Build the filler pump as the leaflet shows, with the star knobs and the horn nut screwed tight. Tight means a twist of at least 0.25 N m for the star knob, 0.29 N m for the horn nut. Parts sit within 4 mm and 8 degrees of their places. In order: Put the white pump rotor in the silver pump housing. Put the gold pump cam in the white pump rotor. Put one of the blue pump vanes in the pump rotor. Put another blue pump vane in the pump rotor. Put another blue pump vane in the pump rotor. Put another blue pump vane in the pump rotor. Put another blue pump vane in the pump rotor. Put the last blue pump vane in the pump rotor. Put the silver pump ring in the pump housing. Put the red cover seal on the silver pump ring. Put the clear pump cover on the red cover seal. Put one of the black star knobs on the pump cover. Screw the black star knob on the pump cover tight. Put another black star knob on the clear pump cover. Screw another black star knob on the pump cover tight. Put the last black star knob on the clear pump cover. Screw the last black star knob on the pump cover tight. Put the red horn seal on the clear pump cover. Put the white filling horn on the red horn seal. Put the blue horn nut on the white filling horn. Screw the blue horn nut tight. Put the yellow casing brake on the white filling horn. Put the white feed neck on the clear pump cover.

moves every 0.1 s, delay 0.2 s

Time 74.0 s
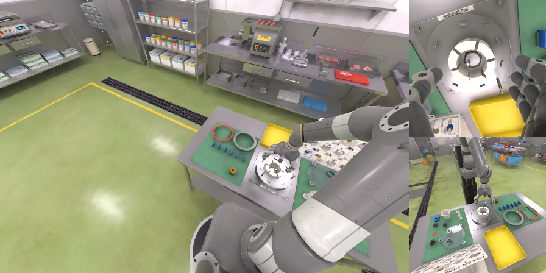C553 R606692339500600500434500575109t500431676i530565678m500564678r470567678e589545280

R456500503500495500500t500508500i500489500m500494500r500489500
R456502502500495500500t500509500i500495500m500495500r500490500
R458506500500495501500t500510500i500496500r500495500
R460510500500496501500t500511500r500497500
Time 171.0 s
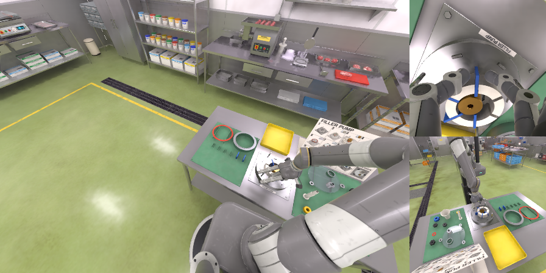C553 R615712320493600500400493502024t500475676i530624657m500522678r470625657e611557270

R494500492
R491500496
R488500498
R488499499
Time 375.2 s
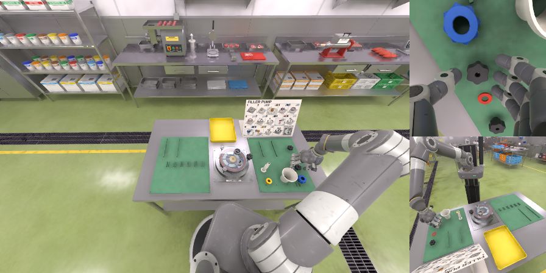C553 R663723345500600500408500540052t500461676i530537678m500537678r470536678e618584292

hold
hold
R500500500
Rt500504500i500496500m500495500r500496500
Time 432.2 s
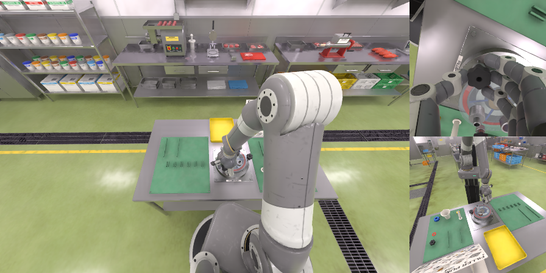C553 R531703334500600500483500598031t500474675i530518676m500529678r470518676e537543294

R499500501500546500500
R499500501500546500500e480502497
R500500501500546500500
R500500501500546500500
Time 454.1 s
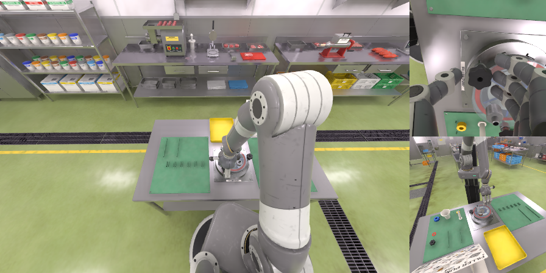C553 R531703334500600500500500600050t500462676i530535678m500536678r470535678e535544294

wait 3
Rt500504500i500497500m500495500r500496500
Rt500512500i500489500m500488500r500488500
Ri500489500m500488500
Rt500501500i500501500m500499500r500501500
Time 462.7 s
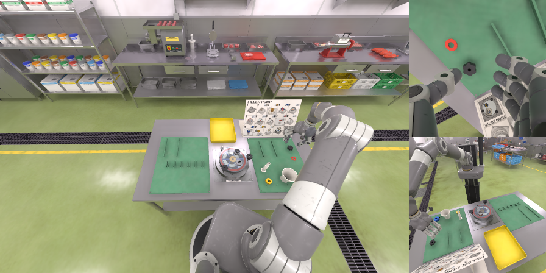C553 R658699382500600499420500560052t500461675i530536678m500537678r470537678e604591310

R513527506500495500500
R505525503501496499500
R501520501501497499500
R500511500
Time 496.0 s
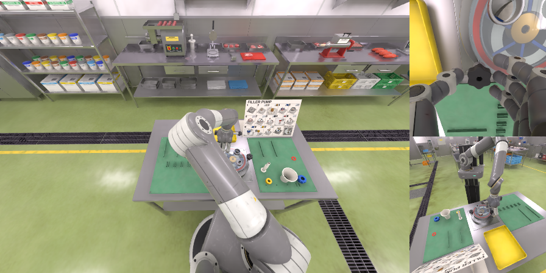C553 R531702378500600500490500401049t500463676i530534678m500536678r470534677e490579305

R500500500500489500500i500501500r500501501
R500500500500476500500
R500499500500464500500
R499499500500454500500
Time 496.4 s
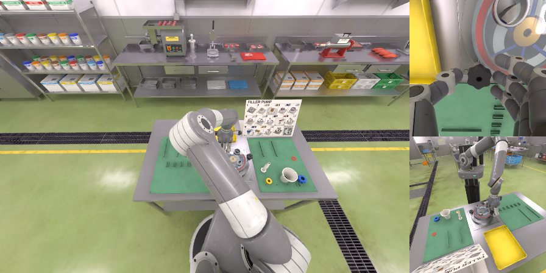C553 R531702378500600500508500400049t500463676i530535678m500535678r470535678e492577305

R499500500500449500500
R499500500500448500500
R499500499500449500500
R499499499500449500500
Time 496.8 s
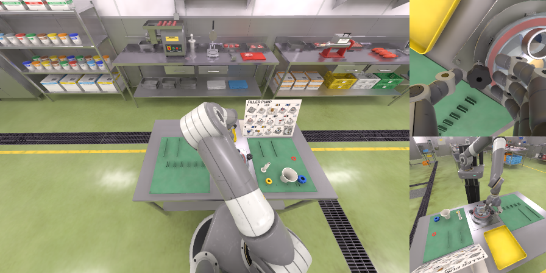C553 R530702377500600500574500432049t500463676i530535678m500536678r470536678e501570306

R499499499500449500500
R500500499500449500500
R501500498500449500500
R501499499500449501500e521492503
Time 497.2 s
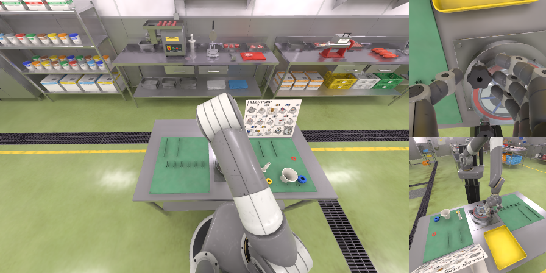C553 R529702376500600500600500505049t500463676i530535678m500536678r470536678e511564308

R501499499499449501500
R501500499500450500500
R501500499500449500500
R501500499500449500500
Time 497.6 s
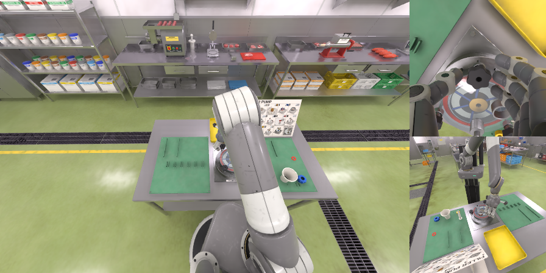C553 R530702375500600500567500574049t500463676i530535678m500536678r470536678e521561309

R501499500500449500500
R501500500499449500500
R501500500500449500500
R501500500500449500500
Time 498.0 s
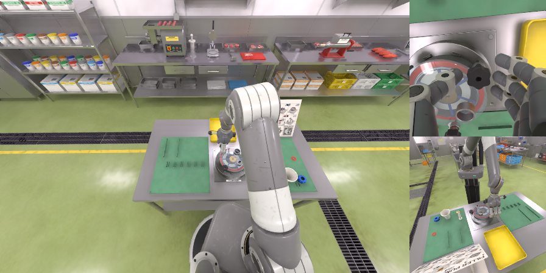C553 R531702375500600500494500600049t500463676i530535678m500536678r470536678e530559310

R501500499500449500500
R501500500500449500500
R501500500499449500500
R501500501499449500500
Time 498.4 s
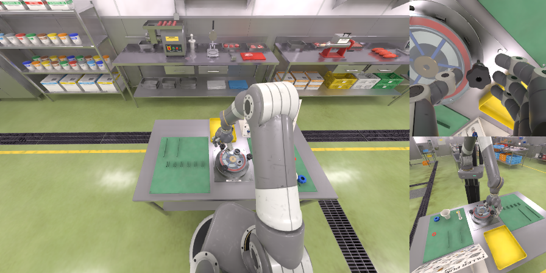C553 R532702375500600500425500566049t500463676i530535678m500536678r470536678e540558311

R501500501500450501500
R501500501500449501500e517502502
R500500501500449500500
R499500501500449500500
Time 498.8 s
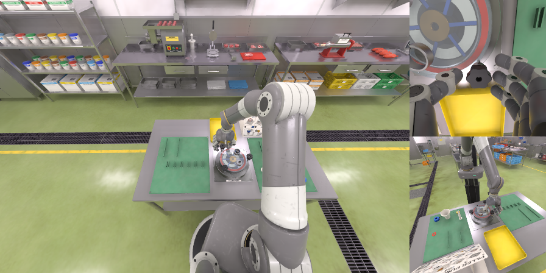C553 R532702376500600500400500493049t500463676i530535678m500536678r470536678e549559312

R500500500500449500500
R501500500500449500500
R500500500500449500500
R499500501500451500500
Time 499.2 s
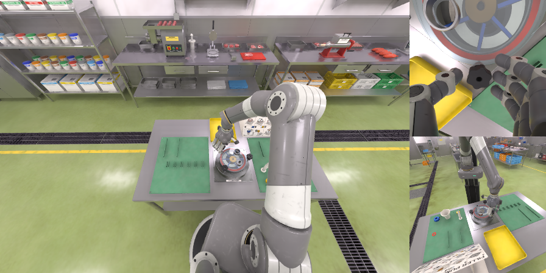C553 R532702377500600500435500424049t500463676i530535678m500536678r470536678e556561313

R499500500500460500500
R499500500500471500500
R499500500500485500500
R500500500
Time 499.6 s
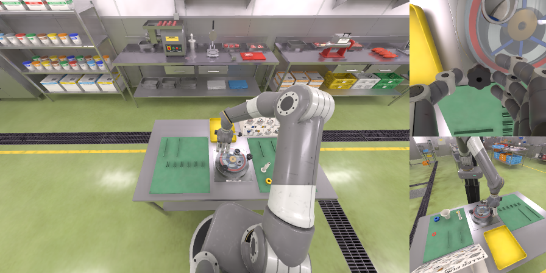C553 R531702377500600500492500400049t500463676i530535678m500536678r470536678e562563314

hold
hold
Rt500508500i500492500m500492500r500491500
Rt500512500i500488500m500488500r500487500
Rt500512500i500488500m500488500
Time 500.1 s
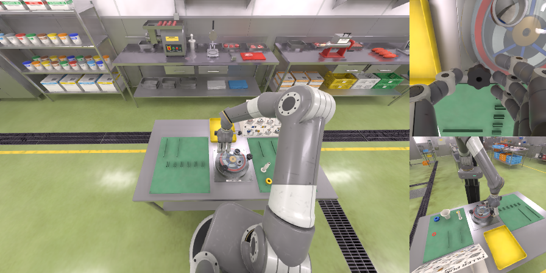C553 R531702377500600500495500400049t500463676i530535678m500535678r470535678e563563314

Rt500501500i500500499m500500499r500499500
Rt500501499i500502500m500500499r500502499
Rt500505497i500501499m500497498r500500498
Rt500506497
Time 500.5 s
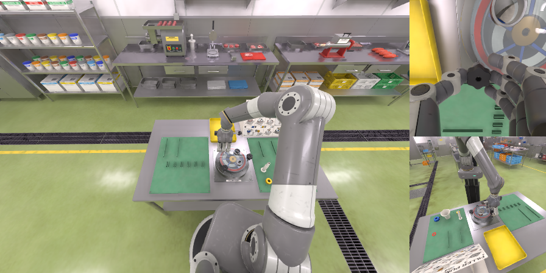C553 R531702377500600500495500400034t500471676i530526678m500529678r470525678e563563314

Rt500508498i500495499m500493499r500495499
hold
Ri500497500
Ri500498500m500492498
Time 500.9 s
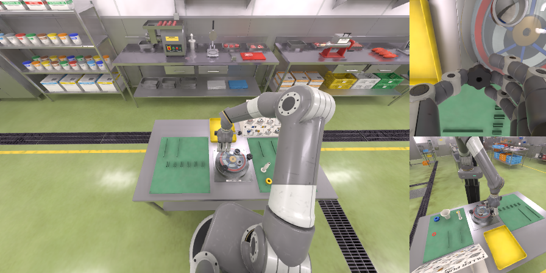C553 R531702377500600500495500400032t500474675i530523677m500529678r470522677e563563314

Rt500507498m500491498r500499500
R500500499500501500500r500499500
R500500499500509500500i500499500
R500499500500520500500t500508498
R501499499500533500500r500499500
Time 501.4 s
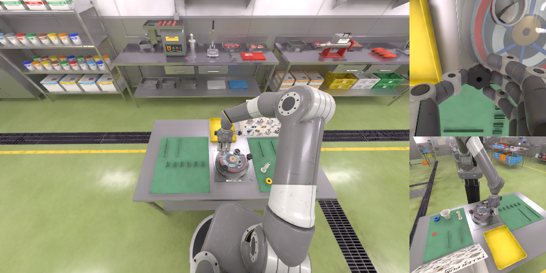C553 R531702377500600500489500401031t500474675i530521677m500529678r470520676e562563314

R500500499500542500500
R500500499500545500500
R500500499500545500500
R500500498500545500500e481494497
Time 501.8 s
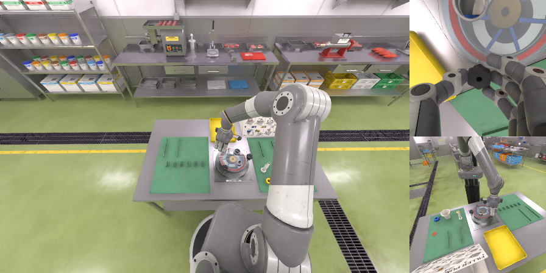C553 R532702377500600500436500423031t500474675i530521677m500529678r470519676e557561313

R500500498500546500500
R499500499500546500500
R499500499500545500500
R499500499500546499500
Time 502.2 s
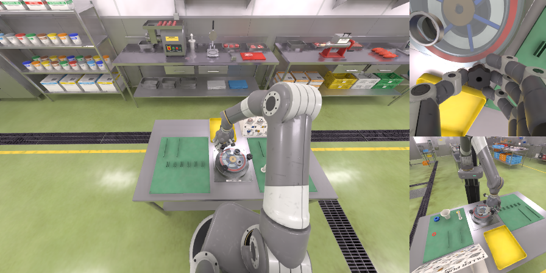C553 R532702376500600500401500483031t500474675i530521677m500529678r470519676e550559313

R499500499500546499500
R499500499500545500500
R499500499500545500500
R499500499500545500500
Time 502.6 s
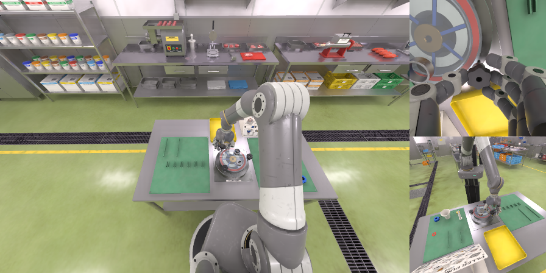C553 R532702375500600500414500551031t500474675i530521677m500529678r470519676e542558312

R499500499500546500500
R499500500500546500500
R499500500500545500500
R499500500500545500500e477502497
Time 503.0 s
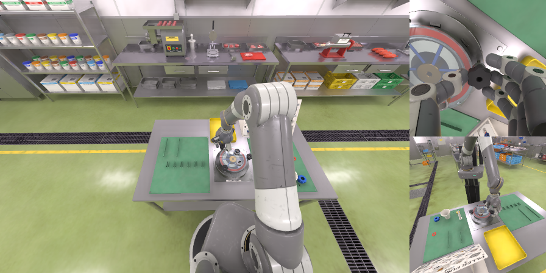C553 R531702375500600500468500595031t500474675i530521677m500529678r470519676e535558311

R499500501500545499500
R499500501500545499500i500499500m500490498
R499500501500546500500
R500500501500546500500
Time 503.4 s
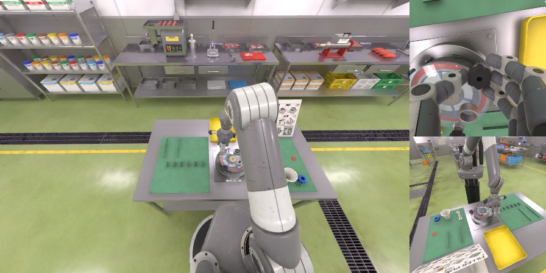C553 R530702375500600500536500593031t500474675i530521677m500529678r470519676e525560310

R500500501500545500500
R500500501500545500500
R501500501500546500500
R501500501500546499500
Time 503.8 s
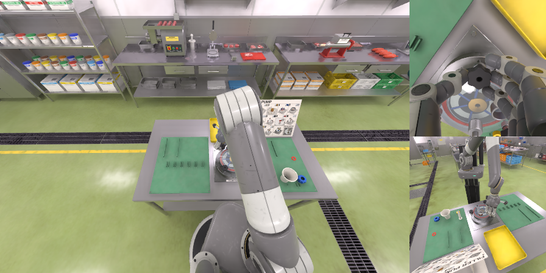C553 R530702375499600500588501548031t500474675i530520677m500529678r470519676e517562309

R501500501500546499500
R501500501500545500500
R502500500500545500500
R502500500500545500500
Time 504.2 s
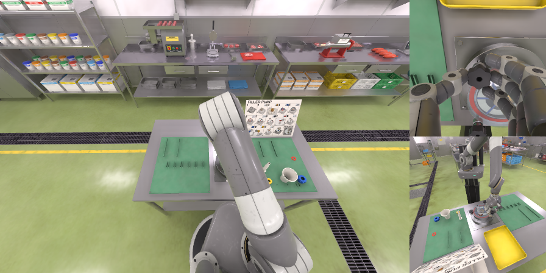C553 R530702376500600500598500479031t500474675i530520677m500529679r470519676e508566308

R501500500500545500500
R501500500500546500500
R501500500500546500500e477517496
R501500500500545499500
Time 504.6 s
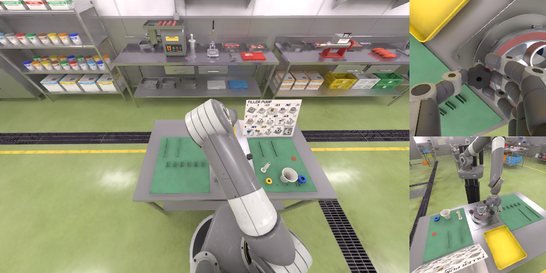C553 R530702377500600500561500421031t500474676i530520677m500529679r470519676e500571306

R501500500500544499500
R501500499500536500500
R501500499500525500500
R501500499500513500500
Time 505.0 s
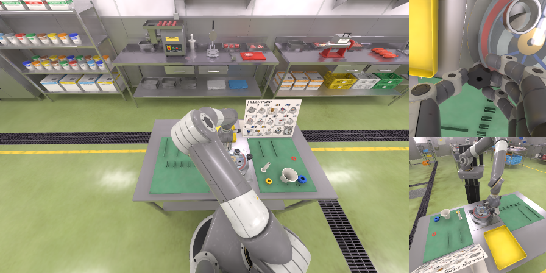C553 R531702377500600500501500400031t500474676i530520677m500529679r470519676e491578305

hold
hold
Rt500506498m500492498r500499500
Rt500502499m500497499
Rt500499500i500501500m500501500r500501500
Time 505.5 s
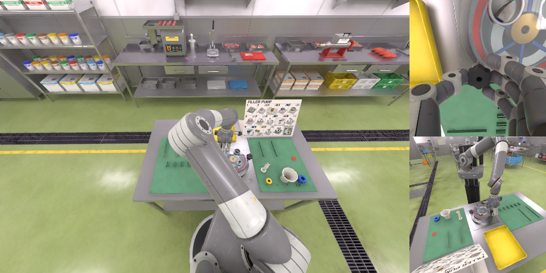C553 R531702377500600500490500400032t500473676i530520677m500529679r470519676e490579305

Rt500498500i500503500m500502500r500503500
Rt500497500i500504500m500504500r500505500
R500500500t500496500i500505500m500505500r500505500
Rt500490500i500512501m500507500r500512501
Rt500492500i500511501m500503499r500511501
